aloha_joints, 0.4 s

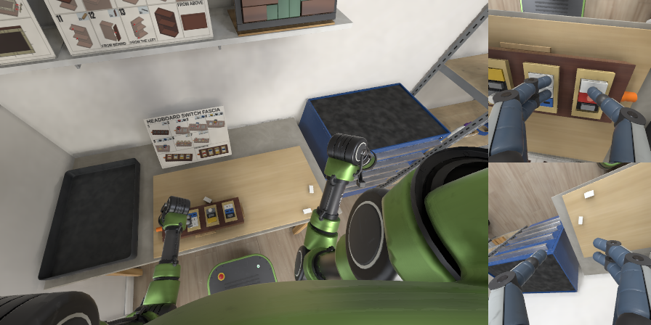R joints 29 -7 139 -44 -101 -122, 337 -463 379, 16 -19 -97, 25 96 -14, 70, tips 0 -44 145, 12 43 147, -12 43 146. L joints -10 -11 95 -34 -91 -78, 376 217 82, 0 -9 -100, 0 100 -9, 54, tips 0 36 145, 12 -35 147, -12 -35 147. Torso joints 839. Base. Head -14 59. Camera 96 -18 1010, 50 -12 -86, -24 -97 0
[-0.181, -0.192, 1.650, -0.599, -1.583, -1.360, 0.43, 0.000, 0.036, 0.145, 0.012, -0.035, 0.147, -0.012, -0.035, 0.147, 0.502, -0.117, 2.420, -0.774, -1.763, -2.125, 0.56, 0.000, -0.044, 0.145, 0.012, 0.043, 0.147, -0.012, 0.043, 0.146, 0.839, 0.000, 0.000, 0.000, -0.243, 1.029]

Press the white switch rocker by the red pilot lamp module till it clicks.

[-0.270, -0.124, 1.647, -0.575, -1.669, -1.331, 0.44, 0.000, 0.037, 0.146, 0.012, -0.036, 0.147, -0.012, -0.035, 0.147, 0.503, -0.115, 2.420, -0.774, -1.763, -2.126, 0.56, 0.000, -0.045, 0.145, 0.012, 0.043, 0.147, -0.012, 0.043, 0.147, 0.839, 0.000, 0.000, 0.000, -0.240, 1.029]
